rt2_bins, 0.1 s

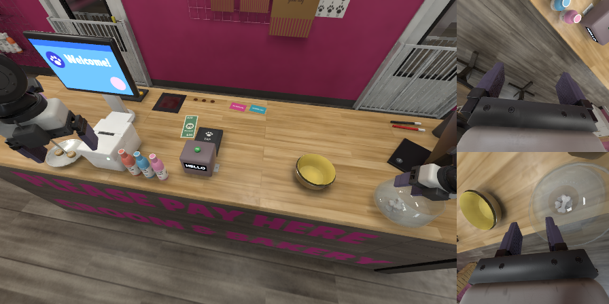R 292 -620 166, 34 -3 -94, -68 -70 -22, 44. L 581 230 357, 0 0 -100, 0 -100 0, 94. Camera 230 -24 675, 56 -19 -80, -32 -95 0

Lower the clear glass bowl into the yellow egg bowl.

0 128 128 128 128 128 128 135 128 128 128 128 128 128 0
